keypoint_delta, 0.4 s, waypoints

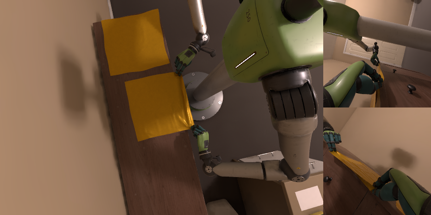R 95 870 292, -40 74 -54, -53 -67 -52, 0, tips 16 43 125, 26 50 126, 6 50 126, -10 42 56, -22 42 52. L 172 870 -33, -53 65 54, -31 45 -84, 0, tips 15 -41 125, 25 -50 125, 7 -49 125, -10 -42 56, -22 -42 51. Camera 885, -1 100 10, 100 1 0

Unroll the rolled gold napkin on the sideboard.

R501498502516519516485479485t499482499i499519500m500519499r500498506l501497507 L502498499491514476509488523t500516499i499482500m499481499r500502510l501503505
